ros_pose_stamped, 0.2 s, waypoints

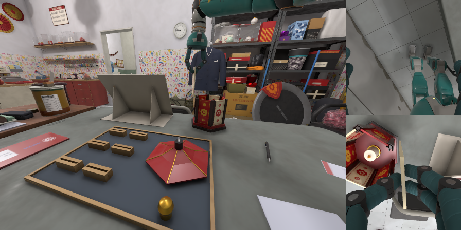R 501 -552 286, 3 4 -100, 75 66 5, 0, tips 0 -9 145, 12 7 147, -12 7 146. L 426 236 332, 0 0 -100, 0 -100 0, 126, tips 0 75 145, 12 -74 147, -12 -74 147. Base. Head -46 20. Camera 168 -67 272, 66 -67 -34, -72 -70 0
right_pose: {position: {x: 0.5013, y: -0.5521, z: 0.2855}, orientation: {x: 0.411, y: 0.911, z: 0.026, w: 0.007}}
right_gripper: {position: 0.0000}
right_thumb: {thumb_x: 0.0000, thumb_y: -0.0088, thumb_z: 0.1451}
right_index: {index_x: 0.0115, index_y: 0.0068, index_z: 0.1466}
right_middle: {middle_x: -0.0115, middle_y: 0.0069, middle_z: 0.1462}
left_pose: {position: {x: 0.4260, y: 0.2363, z: 0.3320}, orientation: {x: 1.000, y: 0.000, z: 0.000, w: 0.001}}
left_gripper: {position: 0.1261}
left_thumb: {thumb_x: 0.0000, thumb_y: 0.0751, thumb_z: 0.1454}
left_index: {index_x: 0.0115, index_y: -0.0741, index_z: 0.1465}
left_middle: {middle_x: -0.0115, middle_y: -0.0741, middle_z: 0.1465}
base: {forward: 0.0000, left: 0.0000, turn_left: 0.000}
head: {pan: -0.799, tilt: 0.347}

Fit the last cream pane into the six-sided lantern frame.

right_pose: {position: {x: 0.4982, y: -0.5776, z: 0.2845}, orientation: {x: 0.439, y: 0.898, z: 0.024, w: 0.012}}
right_thumb: {thumb_x: 0.0000, thumb_y: 0.0066, thumb_z: 0.1374}
right_index: {index_x: 0.0115, index_y: -0.0061, index_z: 0.1406}
right_middle: {middle_x: -0.0115, middle_y: -0.0047, middle_z: 0.1406}
left_pose: {position: {x: 0.4261, y: 0.2361, z: 0.3320}, orientation: {x: 1.000, y: 0.000, z: 0.000, w: 0.001}}
base: {forward: 0.0001, left: 0.0000, turn_left: 0.000}
